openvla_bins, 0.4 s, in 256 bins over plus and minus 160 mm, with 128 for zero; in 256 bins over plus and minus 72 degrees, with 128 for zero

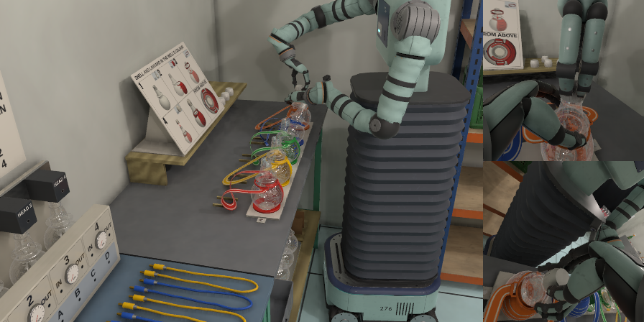R 228 -288 1847, 5 89 46, 70 30 -65, 28, tips 12 18 104, 19 57 105, 5 59 105. L 228 -231 1870, 15 21 97, 97 14 -19, 57, tips 13 -4 105, 20 -72 105, 6 -74 105. Base. Camera 1596, -5 -88 -47

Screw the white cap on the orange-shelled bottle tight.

129 129 128 131 181 156 40 128 128 128 128 128 128 128 128 128 128 128 128 128 128 128 174 128 131 128 128 133 128 128 125 128 128 128 128
